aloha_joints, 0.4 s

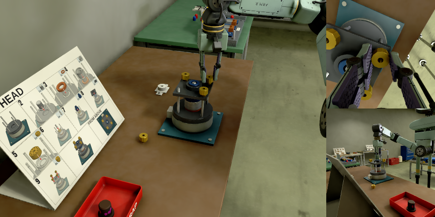R joints 87 112 -72 110 -63 98 -83, 604 -186 183, 0 0 -100, -93 -37 0, 26. Torso joints 617. Base. Camera 451 714 643, 28 -79 -55, -95 -32 -1
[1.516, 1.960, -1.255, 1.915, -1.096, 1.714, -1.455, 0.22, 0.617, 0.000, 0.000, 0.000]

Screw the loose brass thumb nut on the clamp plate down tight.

[1.514, 1.955, -1.252, 1.916, -1.092, 1.718, -0.550, 0.15, 0.617, 0.000, 0.000, 0.000]
